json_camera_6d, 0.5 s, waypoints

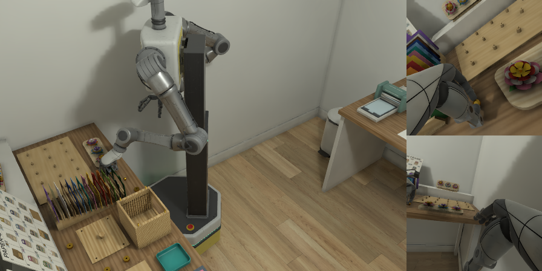R -309 -132 2264, -34 94 7, -88 -29 -38, 104, tips 9 -10 133, 25 112 135, 6 113 135, -11 113 131. L -467 186 1947, -2 77 63, 82 -35 45, 1, tips 18 -38 122, 19 -62 123, 7 -47 77, -11 -44 69. Base. Camera 1349, 0 -79 -62
{"right": {"position": [-0.309, -0.132, 2.264], "rotation": [0.337, 0.191, -0.922, -0.877, -0.292, -0.381], "gripper": 0.104, "thumb": [0.009, -0.010, 0.133], "index": [0.025, 0.112, 0.135], "middle": [0.006, 0.113, 0.135], "ring": [-0.011, 0.113, 0.131]}, "left": {"position": [-0.467, 0.186, 1.947], "rotation": [-0.570, -0.527, 0.631, 0.822, -0.350, 0.450], "gripper": 0.001, "thumb": [0.018, -0.038, 0.122], "index": [0.019, -0.062, 0.123], "middle": [0.007, -0.047, 0.077], "ring": [-0.011, -0.044, 0.069]}, "base": [0.000, 0.000, 0.000]}

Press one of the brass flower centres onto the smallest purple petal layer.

{"right": {"position": [-0.309, -0.132, 2.264], "rotation": [0.337, 0.191, -0.922, -0.877, -0.292, -0.381], "gripper": 0.104, "thumb": [0.009, -0.010, 0.133], "index": [0.025, 0.112, 0.135], "middle": [0.007, 0.113, 0.135], "ring": [-0.011, 0.113, 0.131]}, "left": {"position": [-0.467, 0.178, 1.940], "rotation": [-0.570, -0.527, 0.631, 0.821, -0.350, 0.450], "gripper": 0.000, "thumb": [0.018, -0.042, 0.122], "index": [0.020, -0.059, 0.122], "middle": [0.007, -0.047, 0.074], "ring": [-0.011, -0.045, 0.066]}, "base": [0.000, 0.000, 0.000]}
